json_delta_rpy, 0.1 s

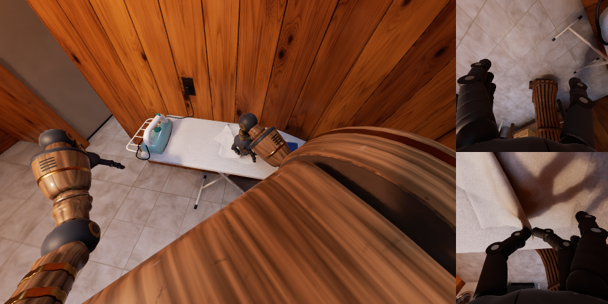R 469 -367 936, 9 0 -100, -75 -66 -7, 0, tips 0 -10 143, 23 78 145, 0 7 144, -23 78 145. L 699 237 975, 0 0 -100, 0 -100 0, 126, tips 0 76 145, 23 -74 147, 0 -74 147, -23 -74 147. Camera 112 -42 1584, 50 -34 -80, -56 -83 0

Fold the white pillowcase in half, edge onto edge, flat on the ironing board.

{"right": {"position": {"x": -3.1, "y": -3.7, "z": -8.1}, "rotation": {"roll": -0.3, "pitch": 1.3, "yaw": -0.2}}}
